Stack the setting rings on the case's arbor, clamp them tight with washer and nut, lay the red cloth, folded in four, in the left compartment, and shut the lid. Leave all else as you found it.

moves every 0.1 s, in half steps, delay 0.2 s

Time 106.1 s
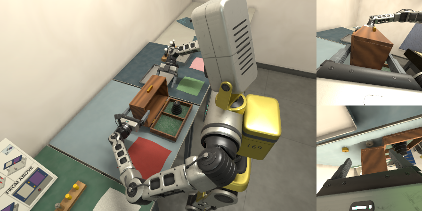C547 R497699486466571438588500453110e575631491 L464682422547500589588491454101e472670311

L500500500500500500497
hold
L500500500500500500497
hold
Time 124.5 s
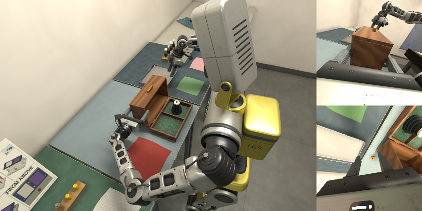C547 R507683496467594492517498402050e598627487 L464682422546500589589492454091e472670310

R453504534504526484500
R444508530502526484500
R435512526500528484500e402500506
R429516523497528485500e393498500
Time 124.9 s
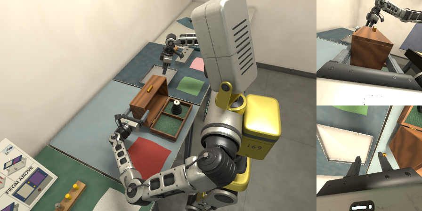C547 R497684504478598500496499400050e582629491 L464682422546500589589492454091e472670310

R428520520497526485500
R434524511497526485500
R441526499497526485500
R455530483499524487500
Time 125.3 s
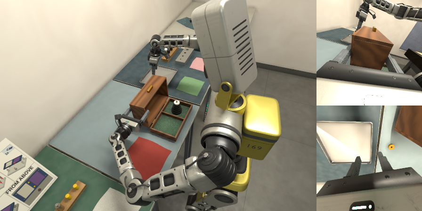C547 R481688509491600501475498403050e559629490 L464682422546500589589492454091e472670310

R464536467500522490500
R470542450499514494500
R471544438500508498500
R473544430502506500500
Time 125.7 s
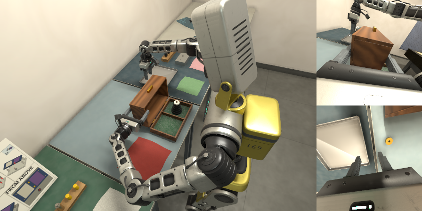C547 R471695504500600500458500409050e541632485 L464682422546500589589492454091e472670310

R475542429500504502500
R482534445500502502500
R490522465500502500500
R496510481
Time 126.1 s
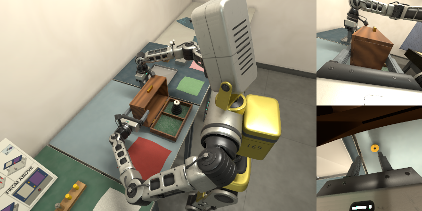C547 R465705489500600500455500411050e536636482 L464682422546500589589492454091e472670310

hold
hold
hold
hold
